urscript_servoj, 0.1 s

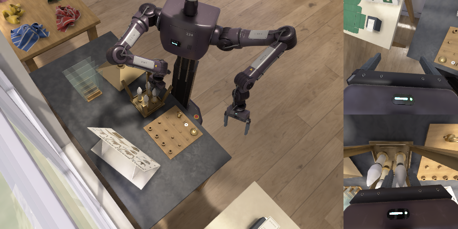R joints 84 14 -134 126 -63 -39 -135, 243 -112 144, 17 -8 -98, 42 91 0, 40. L joints -3 120 -6 126 -54 -7 110, 450 425 397, 41 22 -88, -27 -90 -35, 110. Torso joints 944. Base. Camera 1204 238 1725, -47 -10 -88, -33 94 7
servoj([1.4588, 0.2439, -2.3373, 2.2046, -1.0926, -0.6773, -2.3607]) # right
rq_move(162) # right
servoj([-0.0485, 2.0873, -0.1005, 2.1962, -0.9504, -0.1299, 1.9243]) # left
rq_move(0) # left
set_torso([0.944])
set_base([0.000, 0.000, 0.0000])

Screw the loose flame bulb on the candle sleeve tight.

servoj([1.4666, 0.2458, -2.3483, 2.2083, -1.0718, -0.6830, -2.4222]) # right
rq_move(190) # right
servoj([-0.0469, 2.0861, -0.1036, 2.1946, -0.9492, -0.1296, 1.9218]) # left
set_base([0.000, 0.000, 0.0001])
